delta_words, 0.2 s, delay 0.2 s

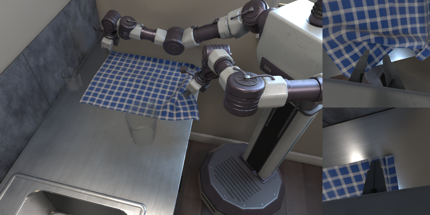R -277 839 1080, -24 95 20, 26 -13 96, 0. L 121 828 782, -28 92 28, 63 -4 77, 37. Camera 869, 0 76 64, 100 0 0

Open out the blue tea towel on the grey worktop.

R down 1 near 1 open 1 L left 1 down 33
